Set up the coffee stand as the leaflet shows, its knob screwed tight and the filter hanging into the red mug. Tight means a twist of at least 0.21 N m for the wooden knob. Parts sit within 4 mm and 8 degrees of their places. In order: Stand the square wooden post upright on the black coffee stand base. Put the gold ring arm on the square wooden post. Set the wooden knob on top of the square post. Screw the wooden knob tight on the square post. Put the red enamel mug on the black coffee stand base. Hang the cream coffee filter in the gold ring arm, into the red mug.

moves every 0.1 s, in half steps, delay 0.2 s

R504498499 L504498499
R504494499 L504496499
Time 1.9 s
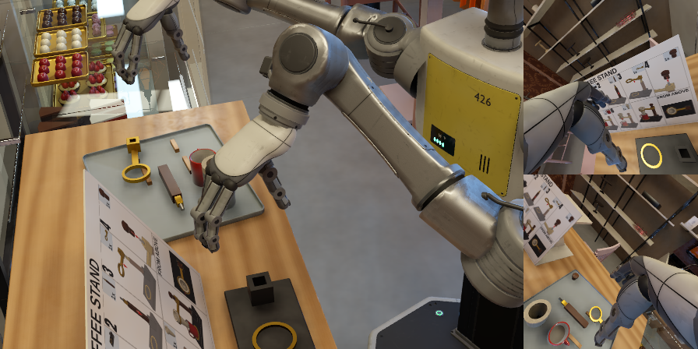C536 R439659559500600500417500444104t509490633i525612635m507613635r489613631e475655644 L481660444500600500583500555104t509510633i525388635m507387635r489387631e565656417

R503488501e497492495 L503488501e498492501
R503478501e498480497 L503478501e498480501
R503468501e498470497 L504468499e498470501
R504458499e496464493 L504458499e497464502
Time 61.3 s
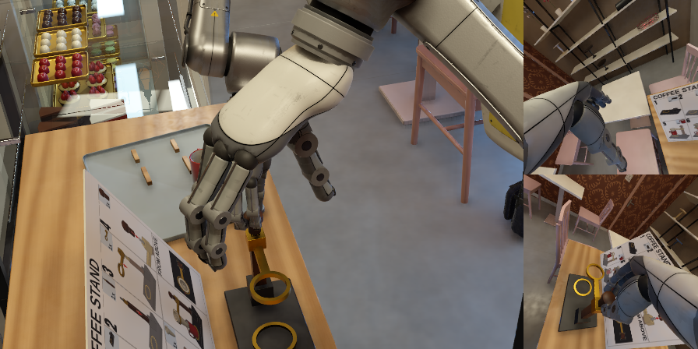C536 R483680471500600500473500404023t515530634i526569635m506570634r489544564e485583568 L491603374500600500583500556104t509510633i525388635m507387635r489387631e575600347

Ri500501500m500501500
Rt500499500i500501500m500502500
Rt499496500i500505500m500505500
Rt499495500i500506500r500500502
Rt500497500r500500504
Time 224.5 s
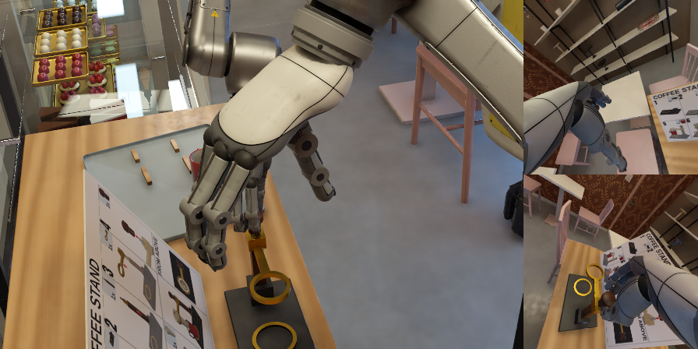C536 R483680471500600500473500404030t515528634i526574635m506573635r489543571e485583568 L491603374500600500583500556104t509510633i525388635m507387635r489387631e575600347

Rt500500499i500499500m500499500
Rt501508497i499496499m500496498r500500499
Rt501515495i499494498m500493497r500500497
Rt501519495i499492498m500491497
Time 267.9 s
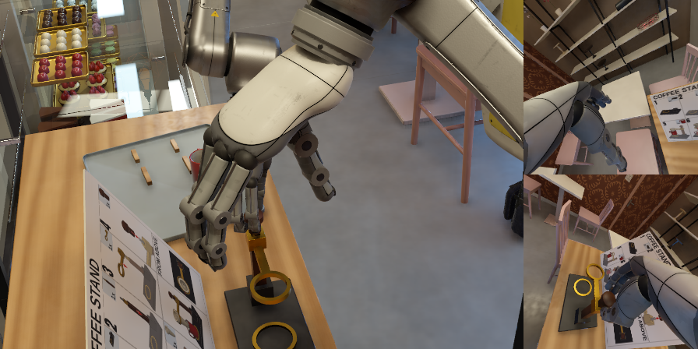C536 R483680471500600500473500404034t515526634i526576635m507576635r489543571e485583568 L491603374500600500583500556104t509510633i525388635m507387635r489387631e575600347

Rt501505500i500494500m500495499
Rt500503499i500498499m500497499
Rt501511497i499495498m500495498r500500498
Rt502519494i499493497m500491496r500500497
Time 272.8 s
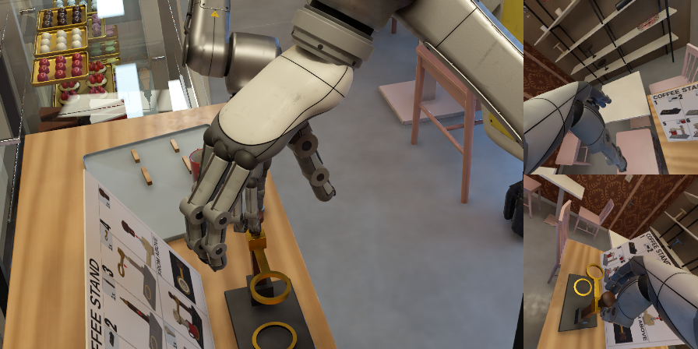C536 R483680471500600500473500404036t514525634i525576635m507577635r489544571e485583568 L491603374500600500583500556104t509510633i525388635m507387635r489387631e575600347

Rt500503500i500497500m500497500
Rt501504500i500495500m500495500
hold
Rt500503500i500495500m500495500
Rt500503500
Rt500498500i501500500m501500500
Rt500507499i500497499m500497499r500500499
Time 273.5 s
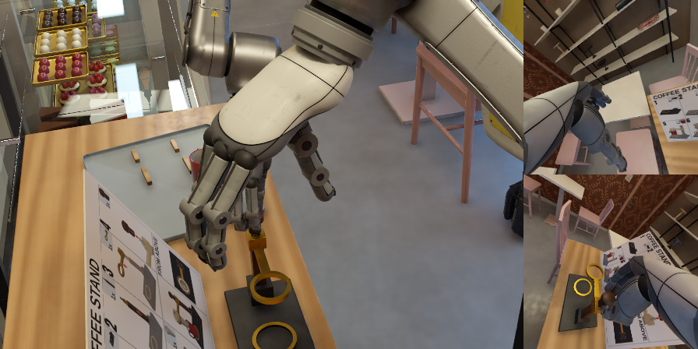C536 R483680471500600500473500404027t515528634i525571635m507571635r489544571e485583568 L491603375500600500583500556104t509510633i525388635m507387635r489387631e575600347

Rt501516496i499493498m500493497r500500497
Rt502520494i499491497m499491496
Rt501518494r500500497
Rt501519494i499490497m499490496r500500497
Rt501519494r500500497
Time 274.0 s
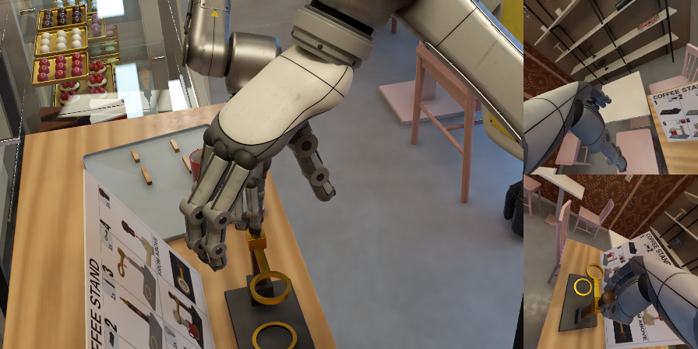C536 R483680471500600500473500404022t515531633i526569635m507569635r489544568e485583568 L491603375500600500583500556104t509510633i525388635m507387635r489387631e575600347

Rt501520494i498489497m500490497r500500497
Rt501520494r500501497
Rt501520494r500501497
Rt500510497i499495498m500495498r500500499
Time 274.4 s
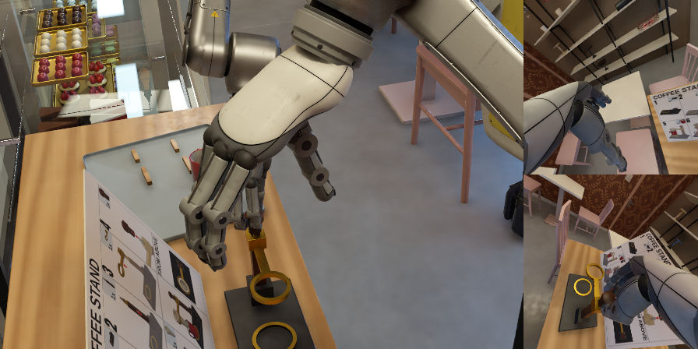C536 R483680471500600500473500404021t515531633i526568635m506568635r489544565e485583568 L491603374500600500583500556104t509510633i525388635m507387635r489387631e575600347

Rt500501500i501500500m499500500r500499502
Rt500499500i500501500m500501500
Ri500501500
Ri500501500m500501500
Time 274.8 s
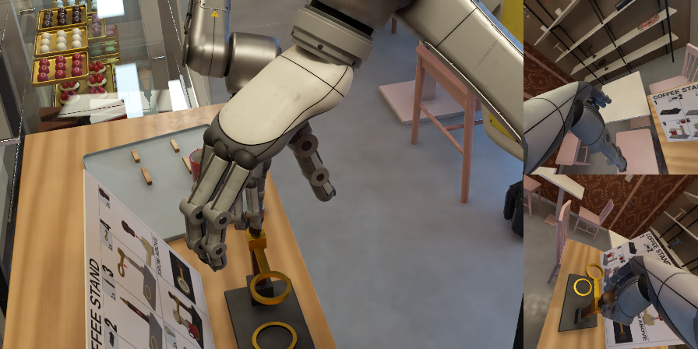C536 R483680471500600500473500404025t515529634i526569635m506570635r489544565e485583568 L491603374500600500583500556104t509510633i525388635m507387635r489387631e575600347

Rt500500499i500501500m500501500
Rt499496500i500504500m500505500
Rt499496500
hold
Rt500499500i500503500m500502500r500500503
Rr500500505
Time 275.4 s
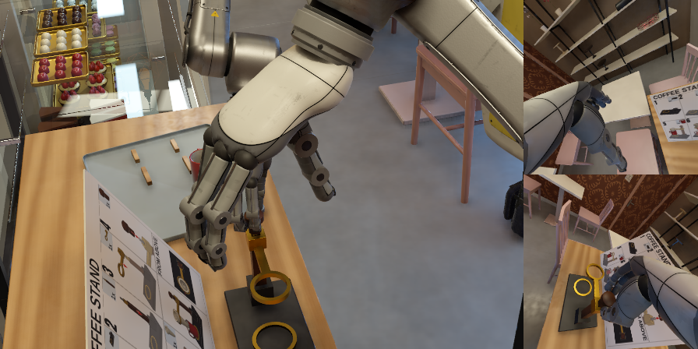C536 R483680471500600500473500404033t514525634i526574635m506575635r489544565e485583568 L491603374500600500583500556104t509510633i525388635m507387635r489387631e575600347

Rm500501500
Ri499501500r500500503
Rm500501500
Rt500502500i500497500m500497500r500500501
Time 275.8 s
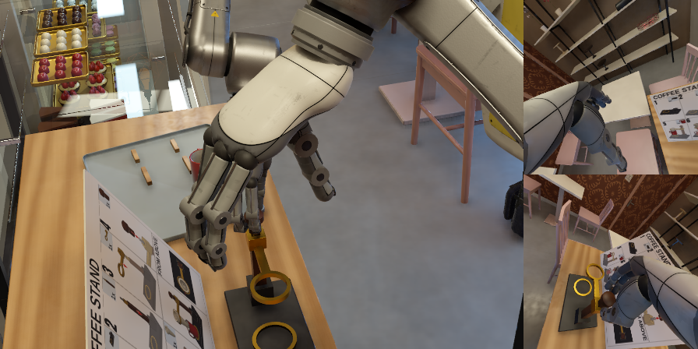C536 R483680471500600500473500404035t514525634i526576635m506576635r489543570e485583568 L491603374500600500583500556104t509510633i525388635m507387635r489387631e575600347

Rt500503500i500496500m500495500r500500501
hold
Rt500503500i500496500m500495500
Ri500496500
Rt500502500
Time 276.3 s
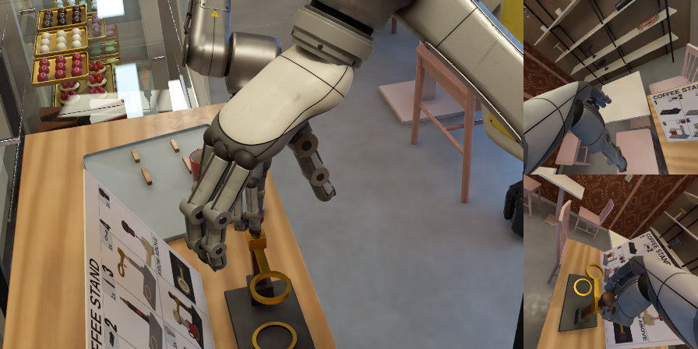C536 R483680471500600500473500404028t515528634i526572635m506571635r489543571e485583568 L491603374500600500583500556104t509510633i525388635m507387635r489387631e575600347

Rt500499500i500501500m500499500
Rt500508498i499497499m500496498r500500499
Rt501517496i499493498m500492497r500500497
Rt501516496
Rt501515496i499493498m500492497r500500497
Rt501514496m500491497r500500497
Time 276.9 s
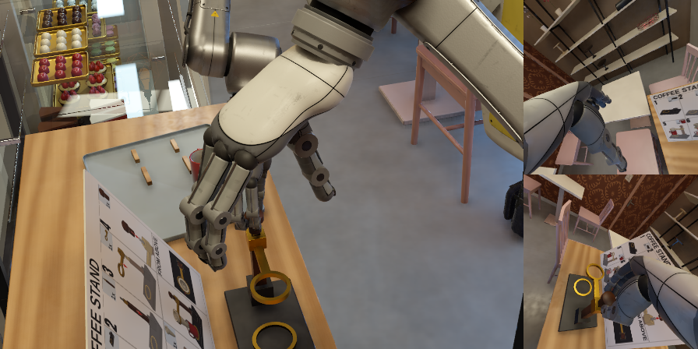C536 R483680471500600500473500404023t515530633i525569635m506569635r489543570e485583568 L491603374500600500583500556104t509510633i525388635m507387635r489387631e575600347

Rt501514496i499493498r500500497
Rt501514496r500500497
Rt501515496r500501497
Rt500507498i499497499m500496498r500500499
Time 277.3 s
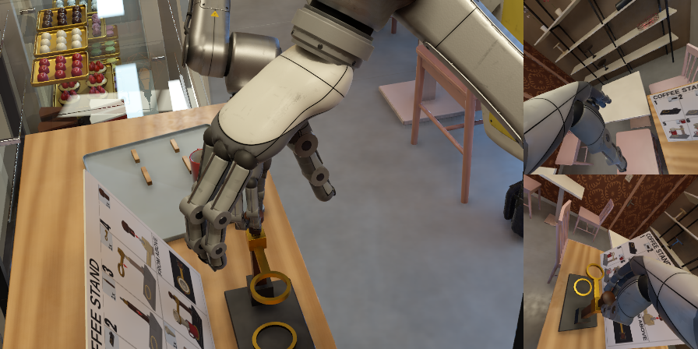C536 R483680471500600500473500404022t515530633i526568635m507568635r489543566e485583568 L491603374500600500583500556104t509510633i525388635m507387635r489387631e575600347

Rt500501500i499500500m499500500r500500502
Rt500499500i500501500m500501500
Ri500501500
Rt500499500i500501500m501501500
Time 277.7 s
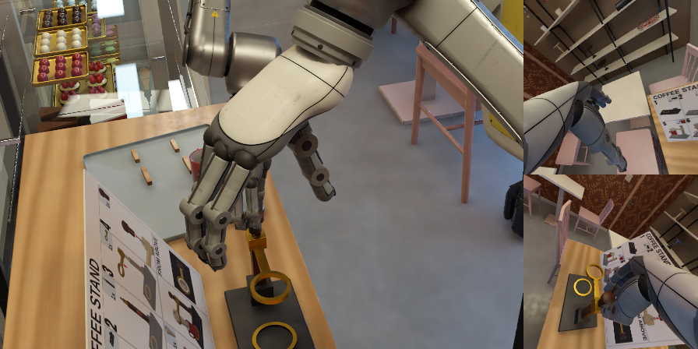C536 R483680471500600500473500404025t515529634i525570635m506570635r489544566e485583568 L491603374500600500583500556104t509510633i525388635m507387635r489387631e575600347

Ri500501500m500501500
Rt499496500i500504500m500504500
Rm500504500
Rt500498500i500504500m500504500r500500501
Rm500503500r500500503
Ri500502500r500500504
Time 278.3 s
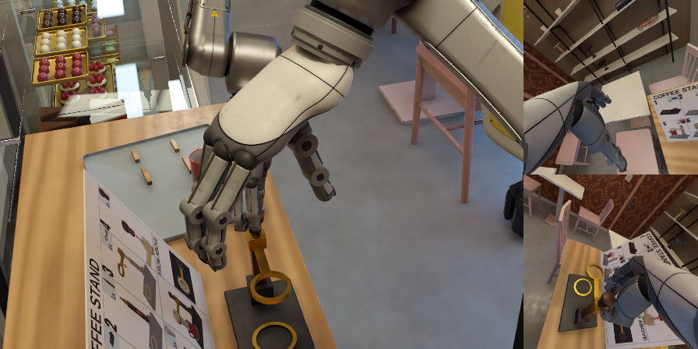C536 R483680471500600500473500404033t514525634i525574635m507574635r489544566e485583568 L491603374500600500583500556104t509510633i525388635m507387635r489387631e575600347

hold
Rr500500502
hold
Rt500502501i500498501m500496500r500500501
Rt501504501i500497501m500495500
